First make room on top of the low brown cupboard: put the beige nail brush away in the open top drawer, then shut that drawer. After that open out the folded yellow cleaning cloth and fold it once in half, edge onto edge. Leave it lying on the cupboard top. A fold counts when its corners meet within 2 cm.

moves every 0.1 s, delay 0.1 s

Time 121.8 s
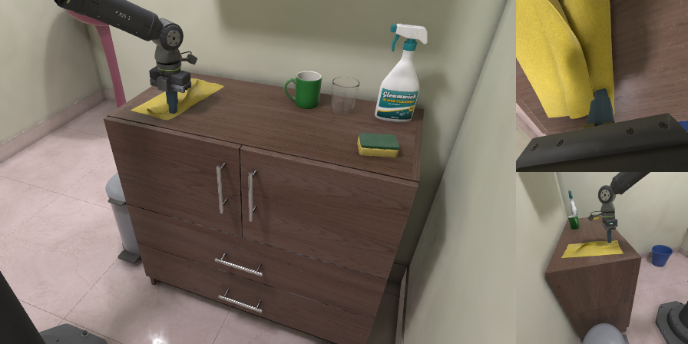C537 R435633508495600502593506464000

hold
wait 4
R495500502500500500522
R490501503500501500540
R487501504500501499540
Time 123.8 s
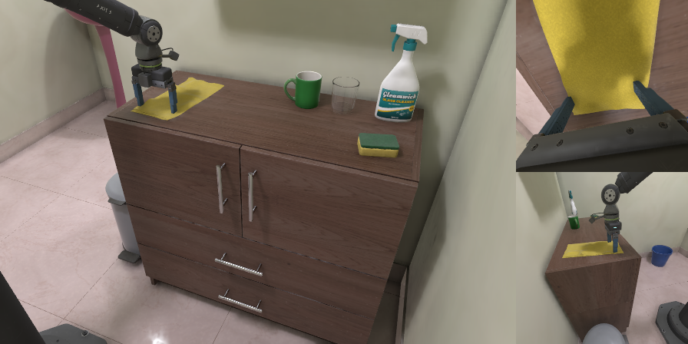C537 R420630514498600501593502463110

R503475521499502500460
R515478528499503500500
R525481533500504499466
R530483535500505499500
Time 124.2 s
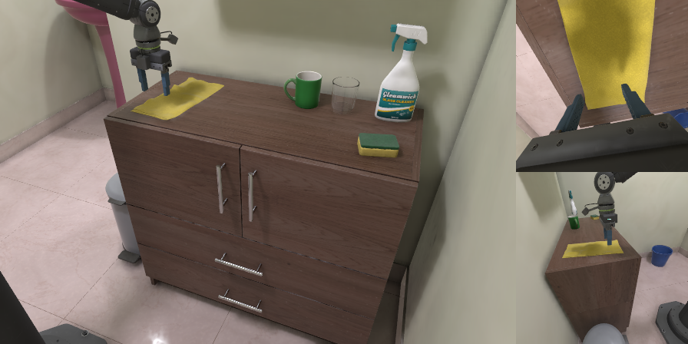C537 R424620523498600500592501460060

R527484532500504499500
R516491519500502499500
R506497507
hold
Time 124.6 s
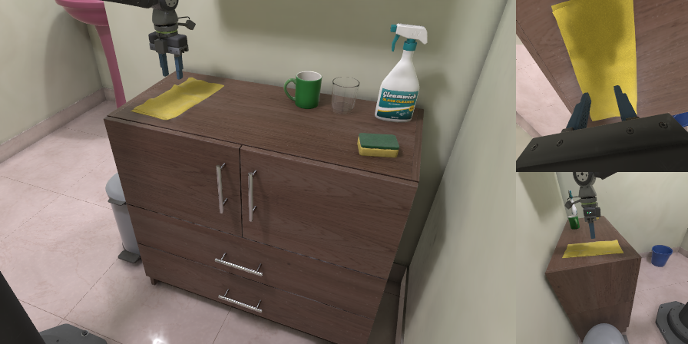C537 R433615534500600500590500455044

hold
R494485492500500500522
R488469484500500500540
R486462480500500500540
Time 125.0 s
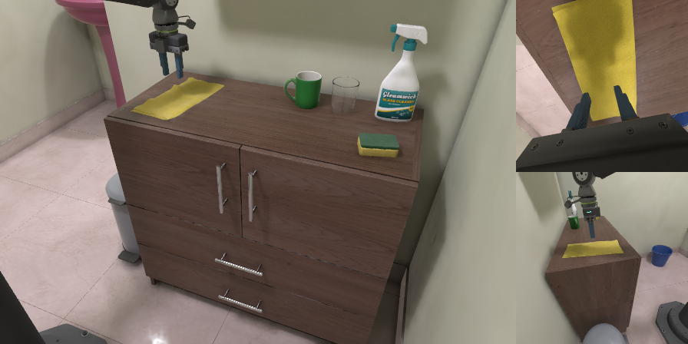C537 R431611532500600500590500455044

R487464481500500500540
R487464481500500500540
R487466482500500501540
R491479488
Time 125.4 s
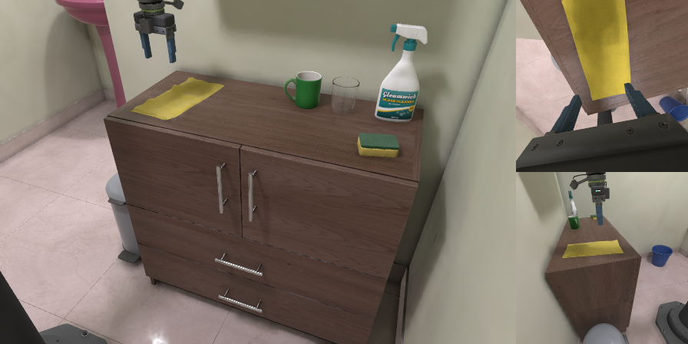C537 R425595524500600501590500456084

R497493496
R500501500499500500500
hold
hold
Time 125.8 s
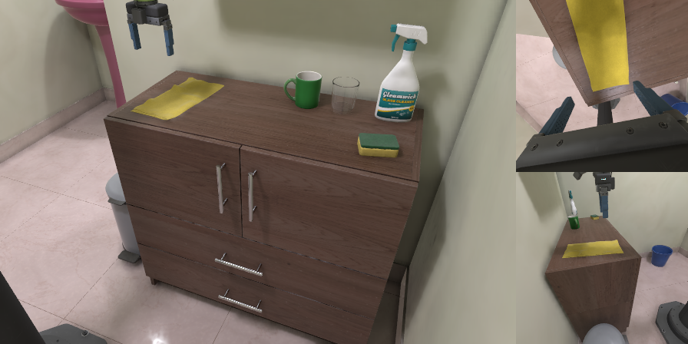C537 R424591522500600500590500455109

hold
hold
hold
hold
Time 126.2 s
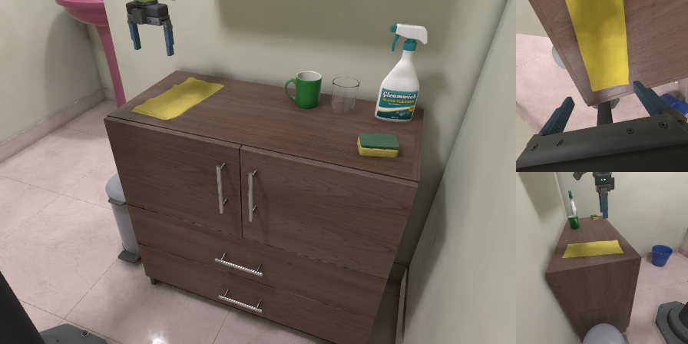C537 R424591522500600500590500455109

hold
hold
hold
hold
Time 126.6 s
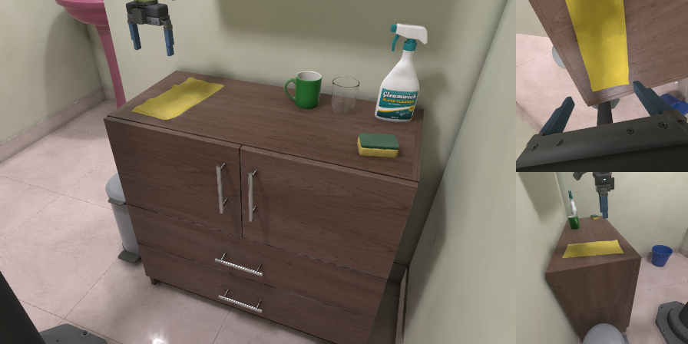C537 R424591522500600500590500455109

done
